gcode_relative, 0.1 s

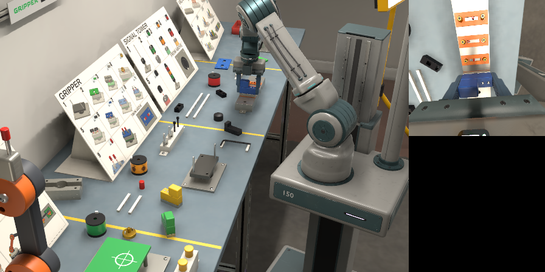R -252 -421 54, 0 0 -100, -27 96 0, 59. Base. Camera 1366 377 899, -74 -45 -50, -52 85 0

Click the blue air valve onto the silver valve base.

G91 G1 X0.0 Y0.0 Z0.0 A0.0 B0.0 C0.0 S49.4
